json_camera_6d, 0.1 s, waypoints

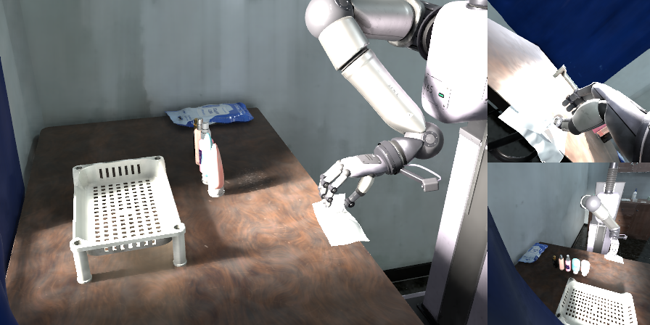R 171 76 939, -49 82 29, -84 -35 -43, 22, tips 12 21 104, 18 56 105, 3 55 105, -10 56 103. Camera 1325, 0 -89 -46
{"arm": {"position": [0.171, 0.076, 0.939], "rotation": [0.249, 0.451, -0.857, -0.837, -0.346, -0.425], "gripper": 0.022, "thumb": [0.012, 0.021, 0.104], "index": [0.018, 0.056, 0.105], "middle": [0.003, 0.055, 0.105], "ring": [-0.010, 0.056, 0.103]}}

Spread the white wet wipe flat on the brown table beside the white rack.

{"arm": {"position": [0.174, 0.077, 0.943], "rotation": [0.256, 0.449, -0.856, -0.840, -0.334, -0.427], "gripper": 0.015, "thumb": [0.012, 0.025, 0.104], "index": [0.018, 0.051, 0.105], "middle": [0.003, 0.050, 0.105], "ring": [-0.010, 0.050, 0.103]}}
